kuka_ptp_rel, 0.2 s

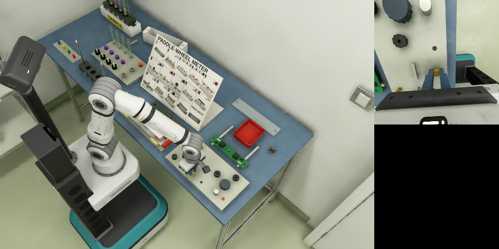R joints 60 9 118 0 53 -150, 268 -362 25, 0 0 -100, -100 0 0, 15. Torso joints 352. Base. Camera -207 -819 1356, 39 40 -83, 72 -69 0

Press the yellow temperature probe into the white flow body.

PTP_REL {A1 -0.11, A2 -1.57, A3 -1.40, A4 0.00, A5 2.97, A6 0.09}
GRIP(8.5)
